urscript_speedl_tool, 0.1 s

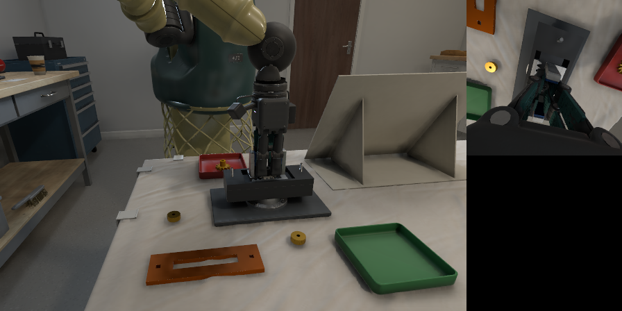R 69 241 538, 0 100 0, -14 0 99, 10. Base. Camera 334, 0 37 93, 100 1 0

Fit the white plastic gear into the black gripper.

speedl(in_tool([-0.001, 0.000, -0.010, 0.00, 0.00, 0.00]), a=5)
rq_move(255)
set_base([0.000, 0.000, 0.00])
